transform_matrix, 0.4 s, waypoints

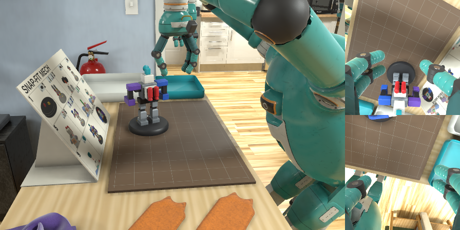R 439 -147 1102, 2 -5 -100, 40 -92 5, 90, tips 0 -54 145, 12 53 146, -12 53 147. L 484 154 1099, -1 -1 -100, 90 44 -2, 49, tips 0 34 145, 12 -33 147, -12 -33 147. Base. Camera 512 914 1302, -2 -91 -41, -100 2 1
right matrix: 0.918 0.396 0.020 0.439 0.396 -0.917 -0.046 -0.147 0.000 0.050 -0.999 1.102; gripper: 0.090; thumb: 0.000 -0.054 0.145; index: 0.012 0.053 0.146; middle: -0.012 0.053 0.147
left matrix: -0.445 0.896 -0.015 0.484 0.896 0.444 -0.014 0.154 -0.006 -0.019 -1.000 1.099; gripper: 0.049; thumb: 0.000 0.034 0.145; index: 0.012 -0.033 0.147; middle: -0.012 -0.033 0.147
base: 0.000 0.000 0.000

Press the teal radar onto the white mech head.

right matrix: 0.918 0.396 0.014 0.400 0.396 -0.917 -0.047 -0.184 -0.006 0.049 -0.999 1.103
left matrix: -0.445 0.896 -0.015 0.484 0.896 0.444 -0.013 0.154 -0.005 -0.019 -1.000 1.099; gripper: 0.050
